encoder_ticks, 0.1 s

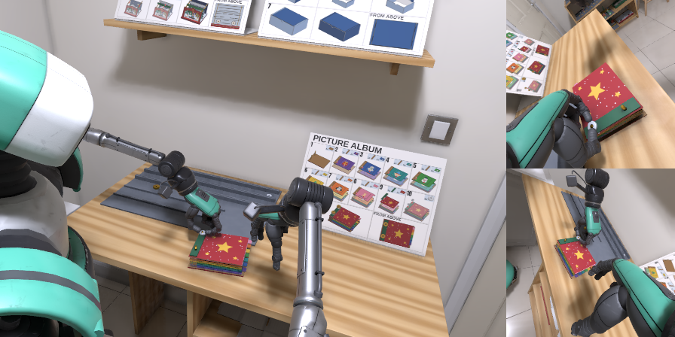R joints 75 27 -59 94 87 -79 -27, 481 19 168, -1 -2 -100, 6 100 -2, 86, tips 16 -4 124, 24 97 126, 6 97 125, -10 41 66, -21 39 60. L joints 35 85 -44 125 74 -45 6, 421 266 48, -6 2 -100, -83 56 6, 5, tips 18 -32 107, 19 -59 108, 6 -45 63, -10 -43 56, -22 -42 51. Torso joints 241. Base. Camera 147 -502 679, 42 78 -45, 89 -44 8
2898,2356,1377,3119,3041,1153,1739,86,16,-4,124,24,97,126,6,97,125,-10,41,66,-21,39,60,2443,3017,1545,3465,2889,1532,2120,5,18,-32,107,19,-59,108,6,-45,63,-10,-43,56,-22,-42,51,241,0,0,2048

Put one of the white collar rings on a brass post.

2899,2355,1377,3118,3041,1153,1738,85,16,-4,124,24,97,126,6,98,125,-10,41,66,-21,39,60,2438,3018,1542,3459,2895,1544,2112,0,18,-41,103,20,-49,102,6,-45,63,-10,-43,56,-22,-42,51,241,0,0,2048
